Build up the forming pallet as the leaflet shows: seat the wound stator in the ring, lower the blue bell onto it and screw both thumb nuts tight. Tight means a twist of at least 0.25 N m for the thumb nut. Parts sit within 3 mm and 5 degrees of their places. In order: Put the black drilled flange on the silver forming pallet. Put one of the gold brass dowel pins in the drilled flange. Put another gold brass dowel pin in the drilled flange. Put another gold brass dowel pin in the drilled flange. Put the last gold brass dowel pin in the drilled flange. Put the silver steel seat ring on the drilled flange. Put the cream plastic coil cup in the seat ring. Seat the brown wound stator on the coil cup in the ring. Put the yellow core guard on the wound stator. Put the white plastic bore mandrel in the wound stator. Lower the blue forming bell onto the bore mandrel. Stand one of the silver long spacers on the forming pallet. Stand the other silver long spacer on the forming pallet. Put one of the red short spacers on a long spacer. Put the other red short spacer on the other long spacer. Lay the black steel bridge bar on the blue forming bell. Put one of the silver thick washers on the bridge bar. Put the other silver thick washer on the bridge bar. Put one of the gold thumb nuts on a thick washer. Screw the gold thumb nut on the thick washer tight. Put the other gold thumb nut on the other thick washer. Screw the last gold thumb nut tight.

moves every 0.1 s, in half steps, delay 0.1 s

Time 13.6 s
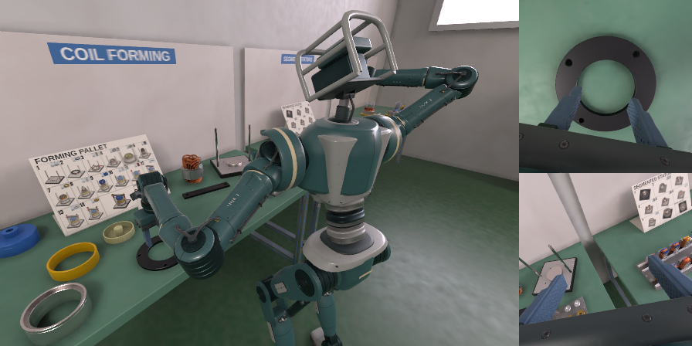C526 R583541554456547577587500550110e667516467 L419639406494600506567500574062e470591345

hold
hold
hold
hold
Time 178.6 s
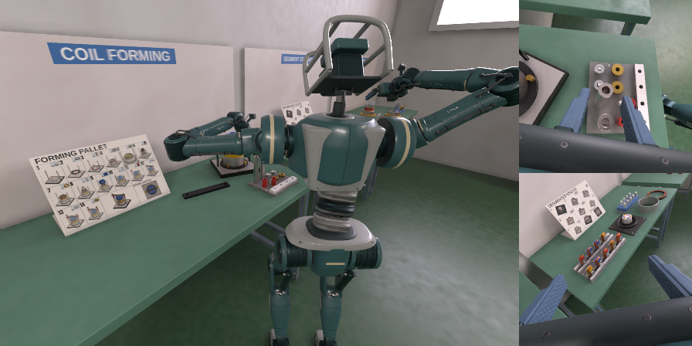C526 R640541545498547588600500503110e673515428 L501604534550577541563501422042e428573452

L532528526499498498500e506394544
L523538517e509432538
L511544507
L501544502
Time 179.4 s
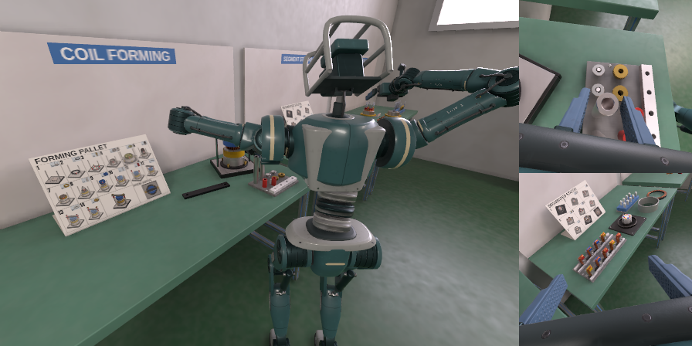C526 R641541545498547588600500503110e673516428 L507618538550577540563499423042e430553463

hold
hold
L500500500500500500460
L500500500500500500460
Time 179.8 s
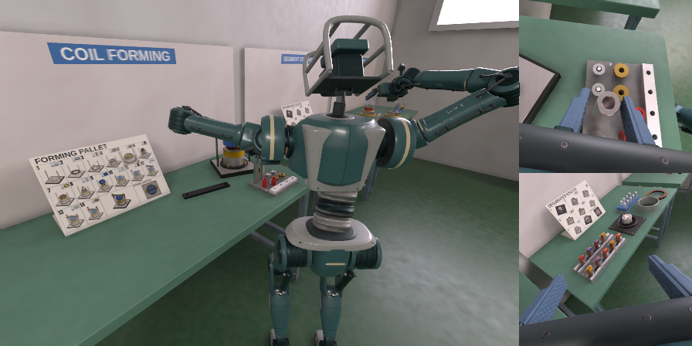C526 R641541545498547588600500503110e673516428 L507619538550577540564499423042e430552464

L500500500500500500462
hold
hold
hold
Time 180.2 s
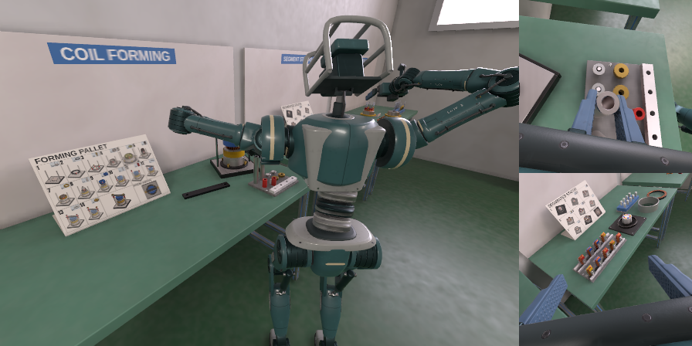C526 R641541545498547588600500503110e673516428 L507619538550577540564499423025e430552464

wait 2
L500484500
L500468500
L500454500
L499448498
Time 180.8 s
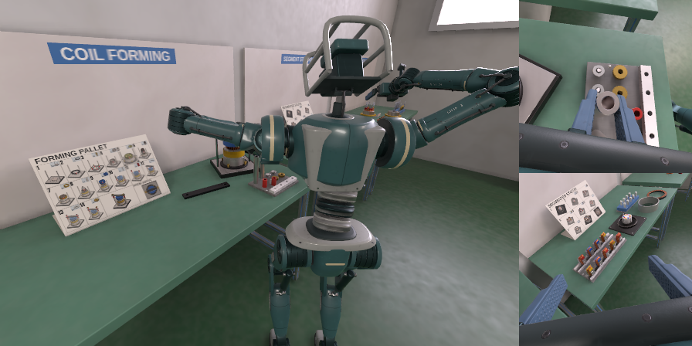C526 R640541545498547588600500503110e673516428 L507615538550577540564499423025e430553463

L490448503502498499500
L478450507502492499500
L451442515500484500500
L429428522500476500500
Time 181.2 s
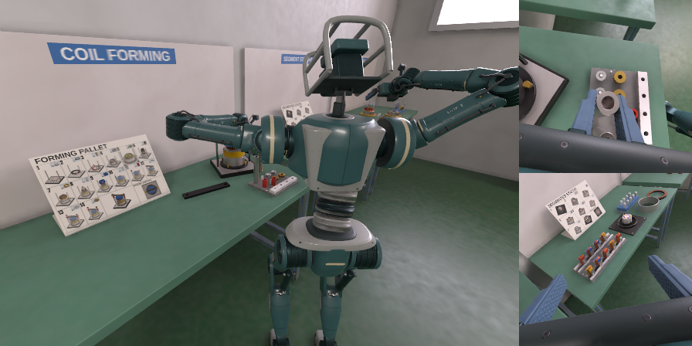C526 R641541545498547588600500503110e673516428 L503604538548577542567499425025e429556458

L411420528502470499500
L402418530502466499500
L395420531500464500500
L393420532500464500500
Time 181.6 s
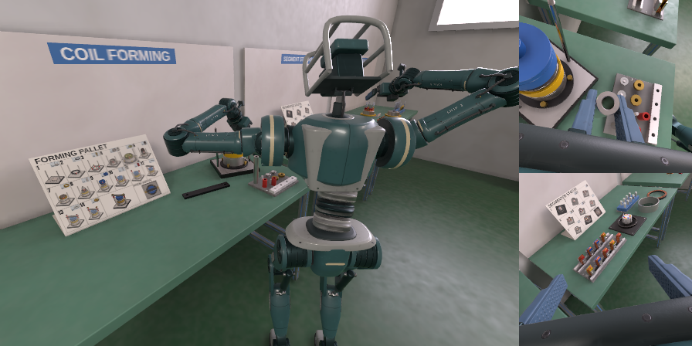C526 R640541545498547588600500503110e673516428 L484588544538577552581499442025e428569454

L393420532500464500500
L392420530501462502500
L392418530501462502500
L394418529503464500500
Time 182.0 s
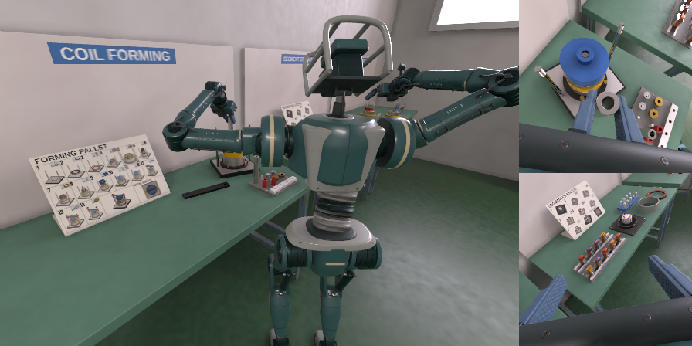C526 R640541545498547588600500503110e673516428 L462572551523577559594499465025e428564454

L402424527503466500500e506442505
L414434523501470502500e509446511
L436452519500478500500
L459466512501486502500
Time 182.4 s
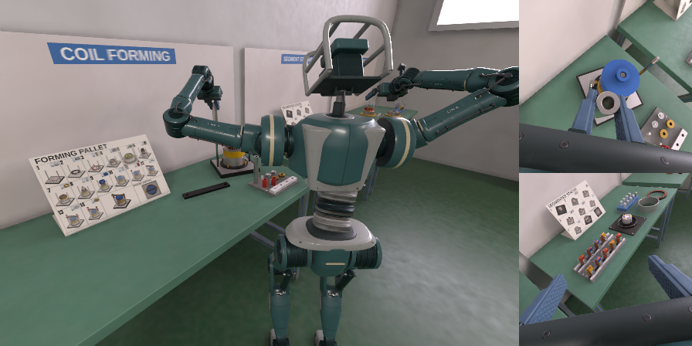C526 R640541545498547588600500503110e673515428 L442558556509577563599500486025e429552455

L479482506501492502500
hold
hold
hold
L502498516
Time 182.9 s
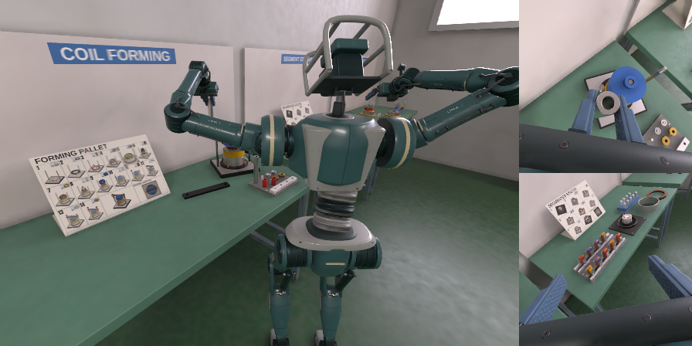C526 R640541545498547588600500503110e673515428 L438555558506577564600500491025e430548456

L504500535
L506502554
L508502559501500502500
L507504555
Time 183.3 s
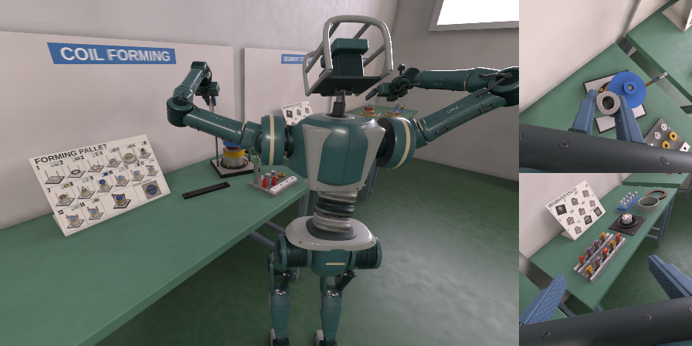C526 R640541545498547588600500503110e673515428 L439556564506577564600500491025e432542459

L506506544
L501508524
L501510507
L499512498
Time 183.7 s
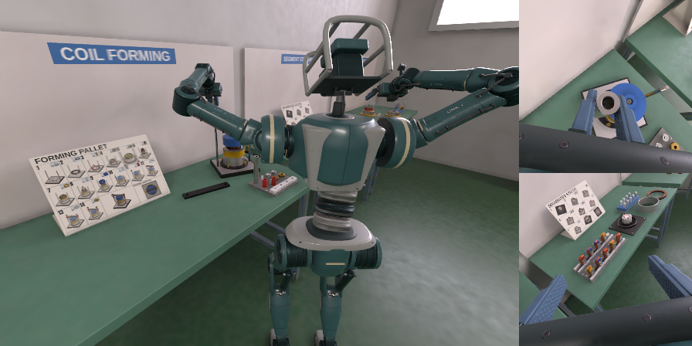C526 R640541545498547588600500503110e673515428 L440558574505577564600500491025e435536466

L500510497
L500506500
hold
hold
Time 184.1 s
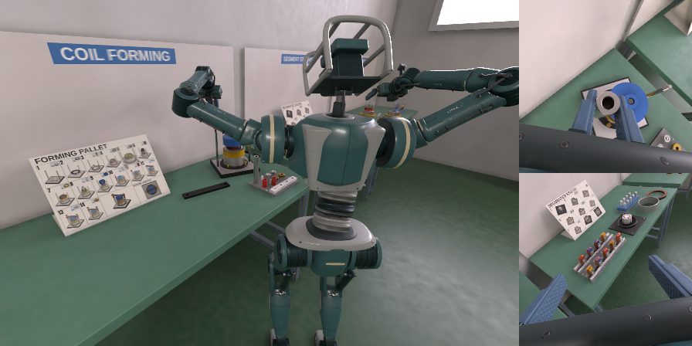C526 R640541545498547588600500503110e673515428 L440560573506577564600500491025e435537465

hold
hold
L502496499501500502500
hold
hold
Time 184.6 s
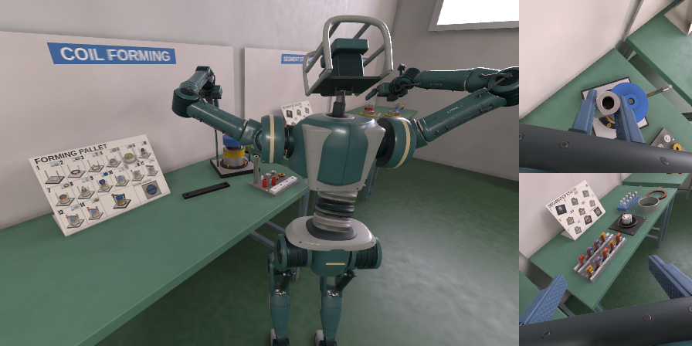C526 R640541545498547588600500503110e673515428 L440560573505577564600501491025e435537465

hold
L500512500
L500532500
L500556500
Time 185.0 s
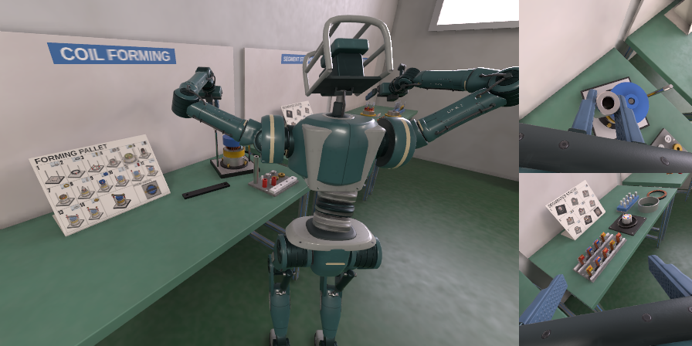C526 R641541545498547588600500503110e673515428 L440562573505577564600501491025e435537465

L499574498
L499584498
L499586498e488538497
L498586501e490536500
